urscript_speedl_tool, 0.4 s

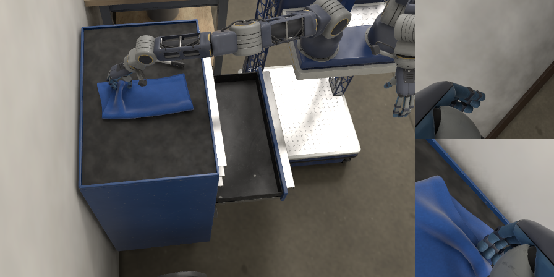R -266 1330 911, 1 100 0, -100 1 2, 38, tips 12 14 105, 18 64 105, 3 64 105, -11 65 102. L 579 1082 709, 0 100 0, -12 0 99, 81, tips 13 10 103, 18 -89 104, 3 -89 105, -11 -90 102. Camera 1745, 3 88 47, 100 -3 0

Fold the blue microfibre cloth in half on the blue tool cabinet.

speedl(in_tool([0.000, 0.000, 0.000, 0.00, 0.00, 0.00]), a=5) # right
rq_move(185) # right
set_thumb([0.000, 0.022, 0.000]) # right
set_index([0.001, -0.018, -0.001]) # right
set_middle([0.000, -0.021, 0.000]) # right
set_ring([0.000, -0.020, -0.001]) # right
speedl(in_tool([0.000, 0.000, 0.000, 0.00, 0.00, 0.00]), a=5) # left
rq_move(0) # left
set_thumb([0.000, 0.000, 0.000]) # left
set_index([0.000, 0.000, 0.000]) # left
set_middle([0.000, 0.000, 0.000]) # left
set_ring([0.000, 0.000, 0.000]) # left
